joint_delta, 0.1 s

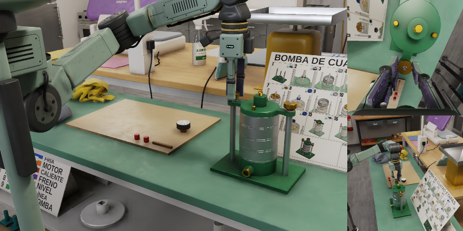R joints -11 107 72 95 71 106 166, 605 -313 212, 0 0 -100, -97 -24 0, 27. Torso joints 619. Base. Camera -210 -719 495, 75 55 -36, 58 -81 -4

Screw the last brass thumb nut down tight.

R500500501498503499498489 B500500500
